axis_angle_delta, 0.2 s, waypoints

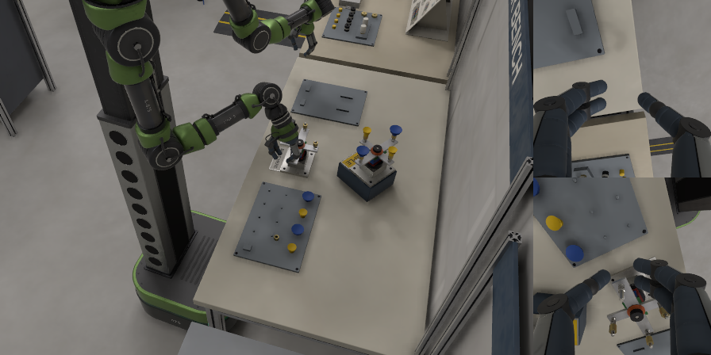R 371 47 160, -2 1 -100, -96 27 2, 27, tips 0 -22 145, 12 21 146, -12 21 146. L 233 668 121, -1 0 -100, -98 22 1, 36, tips 0 27 145, 12 -26 147, -12 -26 146. Base. Camera 709 -1020 1374, -22 61 -76, 94 35 1

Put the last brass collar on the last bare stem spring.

right position: 1.9 -7.0 -1.6; rotation: -0.46 -0.89 -0.01 0.7; gripper: 2.7; thumb: 0.0 0.0 0.0; index: 0.0 0.0 0.0; middle: 0.0 0.0 0.0
left position: 0.0 0.0 0.0; gripper: 3.6; thumb: 0.0 0.0 0.0; index: 0.0 0.0 0.0; middle: 0.0 0.0 0.0
base: 0.0 0.0 0.0
